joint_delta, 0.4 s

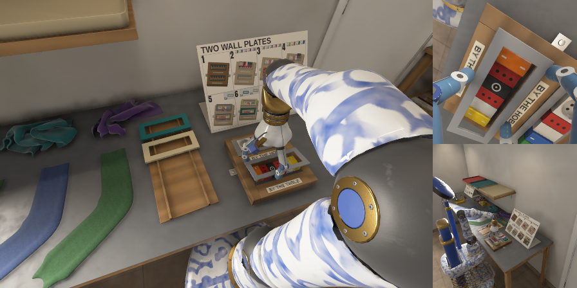R joints 1 -12 -17 125 -8 76 -17, 280 -107 72, -16 -3 -99, 99 4 -17, 103, tips 0 -52 148, 54 33 147, -54 33 146. Torso joints 275. Base. Head -16 50. Camera 14 130 535, 62 -18 -77, -28 -96 0

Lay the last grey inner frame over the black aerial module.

R500502500510498487502485t500505500i499498500m501498500 B500500500 E499500
